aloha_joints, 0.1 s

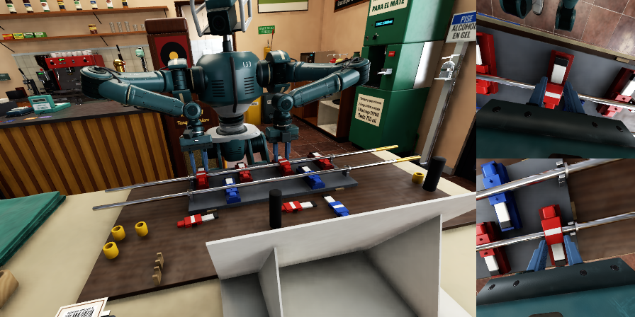R joints 103 49 -125 141 -123 69 99, 329 -176 72, 28 0 -96, 0 -100 0, 33. L joints 91 42 -107 128 -100 77 -93, 330 133 72, 0 -1 -100, 0 100 -1, 33. Torso joints 379. Base. Camera 1054 -136 438, -90 13 -43, 17 98 -7
[1.580, 0.741, -1.859, 2.232, -1.745, 1.340, -1.628, 0.30, 1.797, 0.854, -2.189, 2.462, -2.139, 1.206, 1.725, 0.30, 0.379, 0.000, 0.000, 0.000]

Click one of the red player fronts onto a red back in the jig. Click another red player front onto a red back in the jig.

[1.580, 0.739, -1.859, 2.234, -1.751, 1.342, -1.623, 0.01, 1.796, 0.854, -2.190, 2.461, -2.137, 1.208, 1.726, 0.01, 0.379, 0.000, 0.000, 0.000]
